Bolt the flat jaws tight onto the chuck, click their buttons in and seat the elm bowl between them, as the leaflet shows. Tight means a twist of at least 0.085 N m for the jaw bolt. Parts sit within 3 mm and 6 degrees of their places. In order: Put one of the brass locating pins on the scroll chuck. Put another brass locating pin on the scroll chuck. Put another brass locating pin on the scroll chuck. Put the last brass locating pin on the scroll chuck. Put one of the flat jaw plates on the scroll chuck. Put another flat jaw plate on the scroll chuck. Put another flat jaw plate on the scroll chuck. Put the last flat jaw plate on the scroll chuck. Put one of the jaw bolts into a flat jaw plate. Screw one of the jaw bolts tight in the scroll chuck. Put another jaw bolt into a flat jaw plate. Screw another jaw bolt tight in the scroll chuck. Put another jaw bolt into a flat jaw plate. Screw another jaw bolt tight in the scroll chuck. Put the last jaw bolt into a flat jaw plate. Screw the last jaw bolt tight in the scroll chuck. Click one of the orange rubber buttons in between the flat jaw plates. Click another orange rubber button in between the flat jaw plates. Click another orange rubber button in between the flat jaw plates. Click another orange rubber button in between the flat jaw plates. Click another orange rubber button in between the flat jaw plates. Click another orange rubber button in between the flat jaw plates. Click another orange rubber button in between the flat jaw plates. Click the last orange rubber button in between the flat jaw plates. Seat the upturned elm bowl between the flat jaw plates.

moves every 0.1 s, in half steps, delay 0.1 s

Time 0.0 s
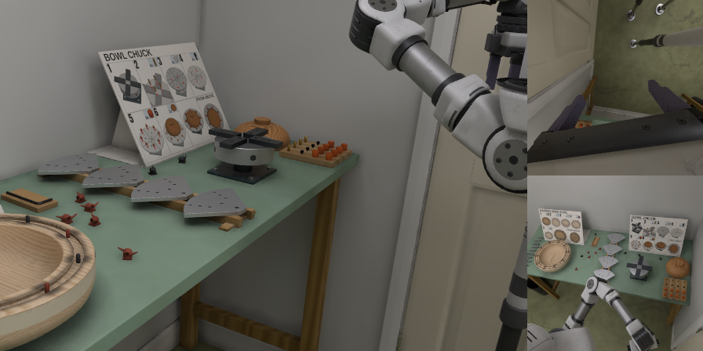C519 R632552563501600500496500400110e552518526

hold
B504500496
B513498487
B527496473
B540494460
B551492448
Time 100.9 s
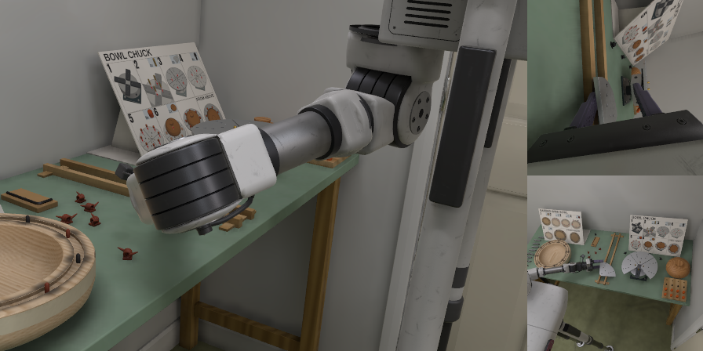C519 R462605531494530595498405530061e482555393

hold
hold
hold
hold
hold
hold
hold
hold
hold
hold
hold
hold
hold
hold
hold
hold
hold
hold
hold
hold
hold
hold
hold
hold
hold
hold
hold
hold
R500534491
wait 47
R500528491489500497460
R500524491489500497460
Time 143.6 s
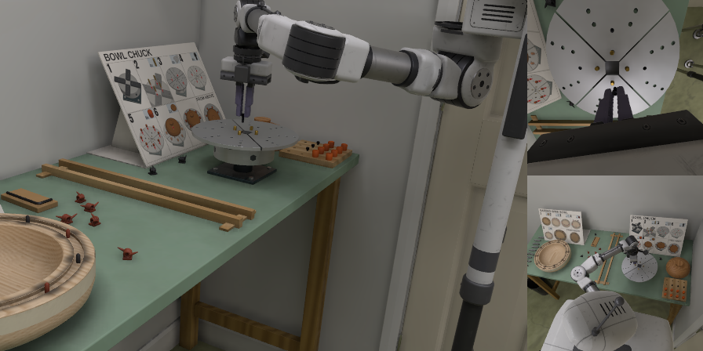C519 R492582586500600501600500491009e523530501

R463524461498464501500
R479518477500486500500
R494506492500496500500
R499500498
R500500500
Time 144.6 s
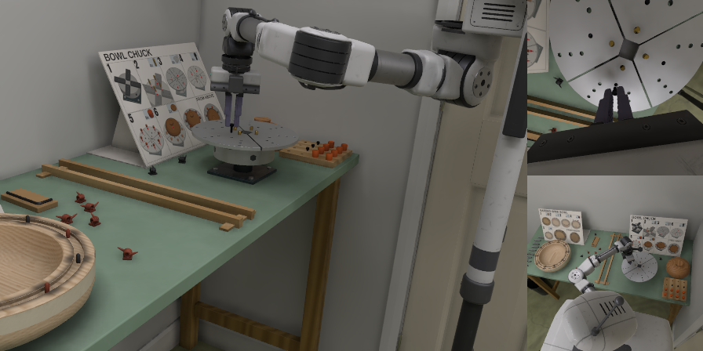C519 R489587581500600501600500507009e524532498

R500506500
R501506502
R501506502
R500508500
R500508500
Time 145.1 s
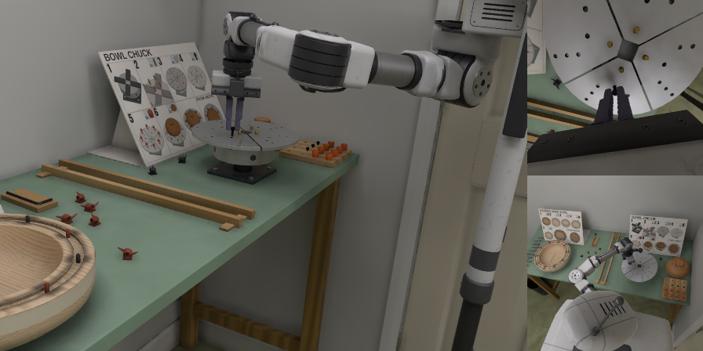C519 R489589581500600501600500507009e524533498

R500508500500498500500
R500506500
hold
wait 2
R500504500
R500506500
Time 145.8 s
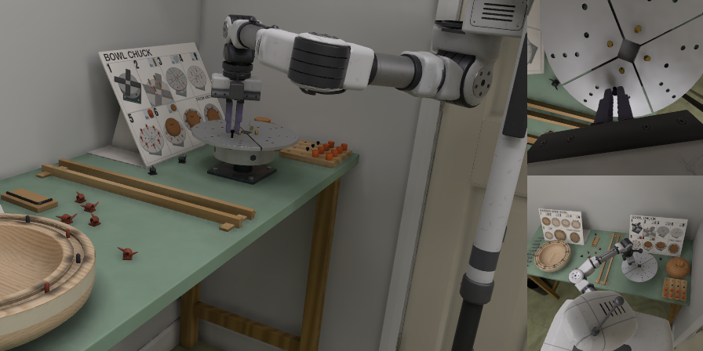C519 R489590581500600501600500508009e524534497

R500510500
R500510500
hold
hold
hold
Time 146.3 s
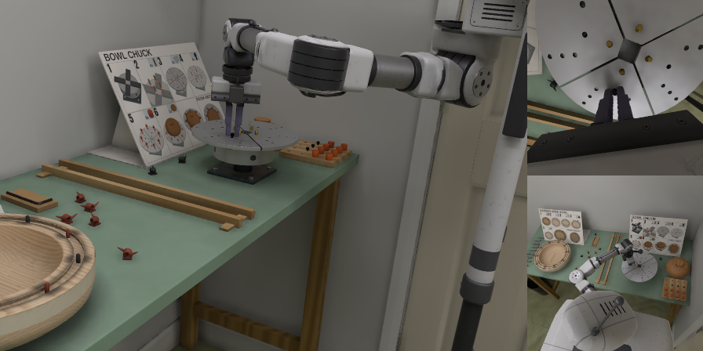C519 R489592581500600501600500508009e524535497

hold
hold
R501502497
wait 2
R502502499498550501500e500500500
R500502500499600503500
R502502499497626504500e498510501
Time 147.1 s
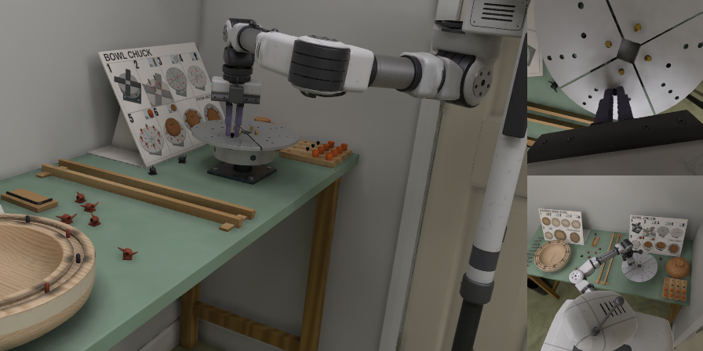C519 R489592581499600501599501487009e524536497

R502502499497626504500
R502502499497628504500e501504497
R504502498497628504500
R503502496497628504500e500506500
R503502496497628504500
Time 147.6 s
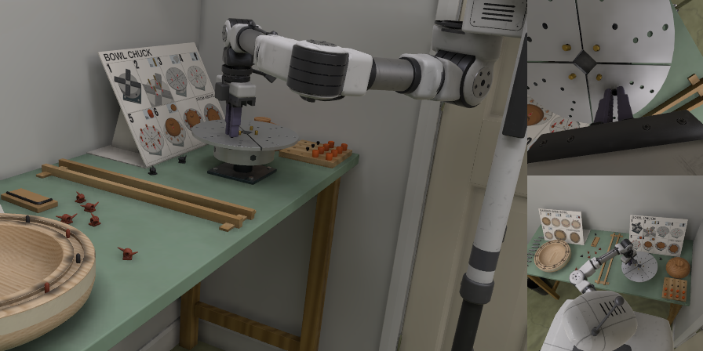C519 R488592581499600501532501405009e524538497

R503502496497628504500e500504500
R503502496497626504500
R504502495497626504500e500504500
R503502494496628505500
R503502494496628505500e500504500
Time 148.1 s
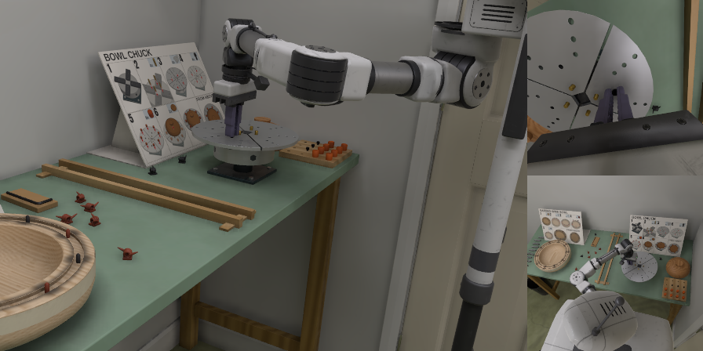C519 R489592582500600502429501430009e524540497

R502502495496628505500
R502502495497626504500e500506500
R500502496497626504500
R500502496496628505500e500500500
R500502496497628506500
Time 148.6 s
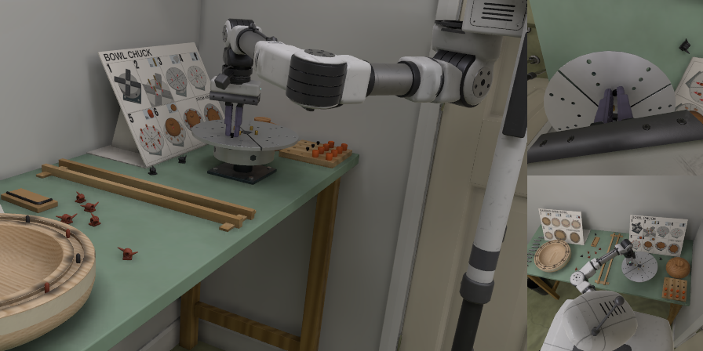C519 R489592581500600502406499534009e524542498

R500502496498628505500e500502500
R500502496497626504500
R502502495497626504500e498500501
R502502495498626505500
R502502495498628505500e501500497
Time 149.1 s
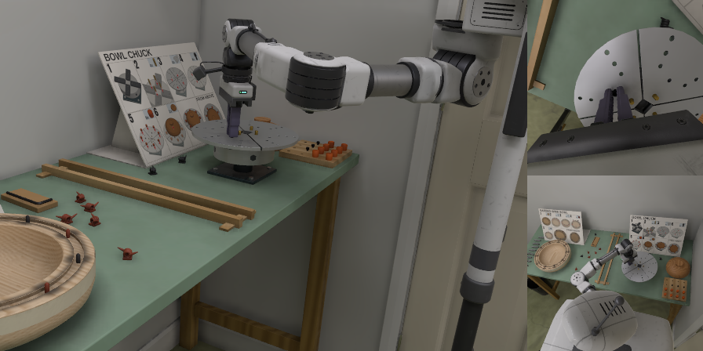C519 R489592581500600502489498599009e524543498

R502502495496628505500
R502502495496628505500e500502500
R502502495497618504500
R502498495498578501500
R502496495
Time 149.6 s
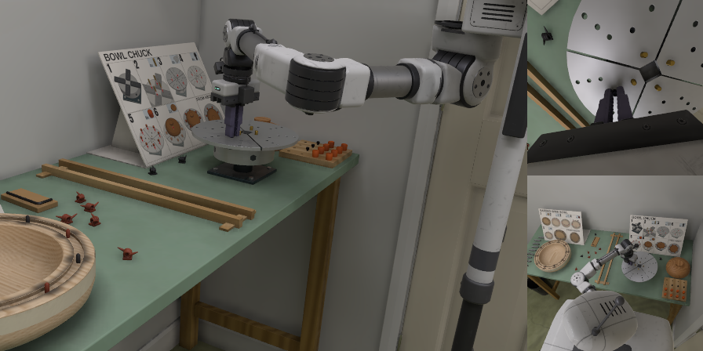C519 R489592581499600502582499558009e524544498

R502494495497506499500
hold
hold
R500494496498500501514
R500494496498500501506
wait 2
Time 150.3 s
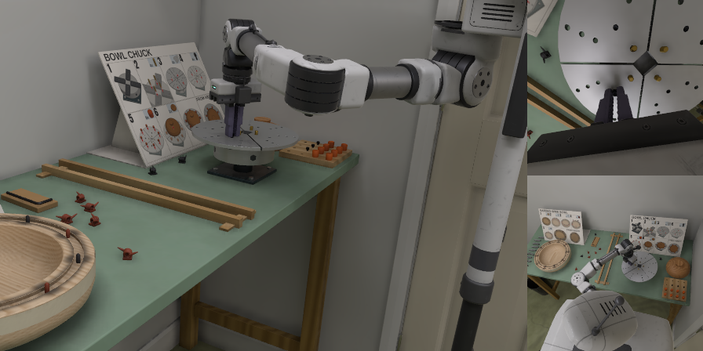C519 R489592581500600501586500552008e524544498

hold
R501498497
R500502500501472497500e501492497
R500502500501426497500
R500500500501390497500e497494499
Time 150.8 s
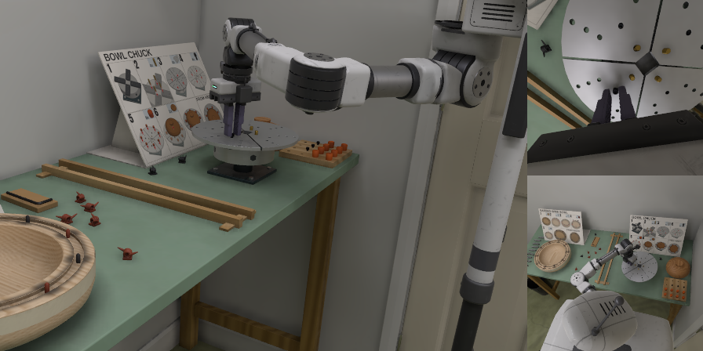C519 R489592581500600501571499570014e524542497

R501500502502376495500
R501500502502372495500e498498501
R500502500502372495500e500494500
R500502500501374497500
R500500500501374497500
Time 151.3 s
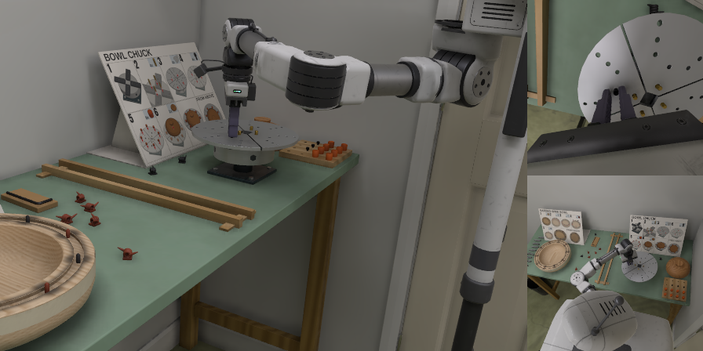C519 R489592581500600501469499595015e524542497

R500500500500374496500
R500500500502374495500
R500502500502374495500
R500502500502374495500
R500502500500374496500
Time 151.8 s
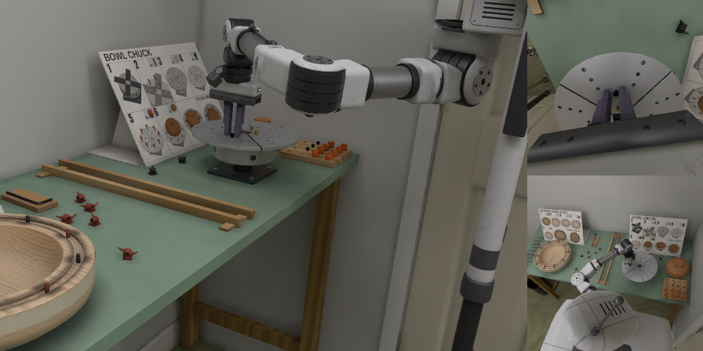C519 R489592581500600501401500514015e524545498

R498500501501372497500
R500500500501372497500
R500500500502374495500
R501502502502374495500
R499502503502374495500
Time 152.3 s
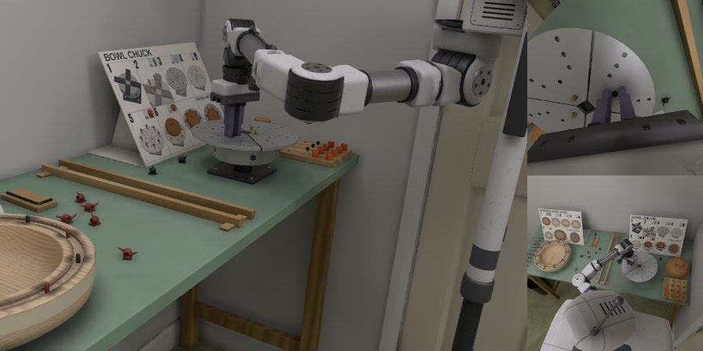C519 R489592581500600501444501417015e524548498

R500502500503374496500
R500500500502374495500
R500500500500374496500
R500502500500374496500e502398490
R500502500503374496500e506378486
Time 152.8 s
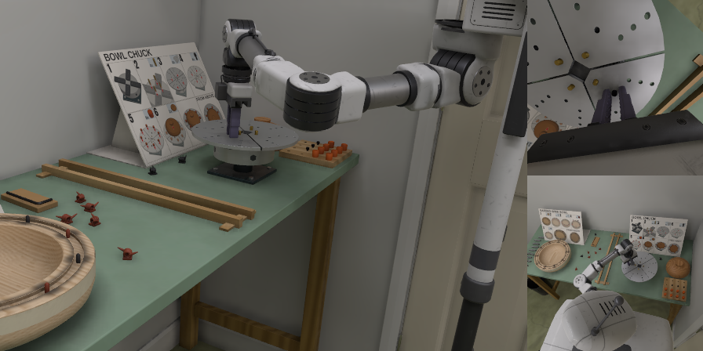C519 R489593582500600501549501413015e523545499

R500496496501372497500
R503504501503372494500e504488498
R496498502502374495500
R499500498501400497500
R500498500502448499500
